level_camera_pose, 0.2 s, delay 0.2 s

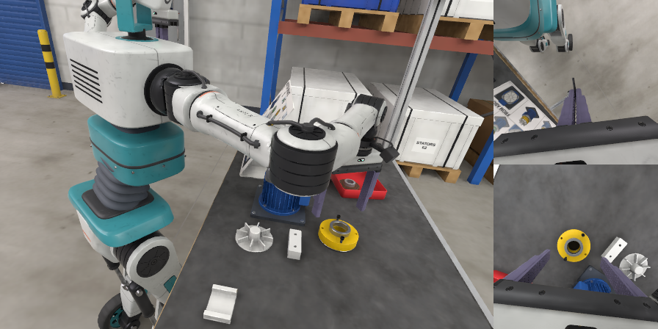R 273 432 601, 0 100 0, -96 0 -29, 122. L -296 196 1135, 0 100 0, -80 0 59, 4. Base. Camera 526, 4 48 88, 100 -8 0
R568608400500600500404500471122 L426549534500600500420500559004 B500500500

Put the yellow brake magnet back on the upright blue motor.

R571612397500600500402500479122 L426549534500600500420500559000
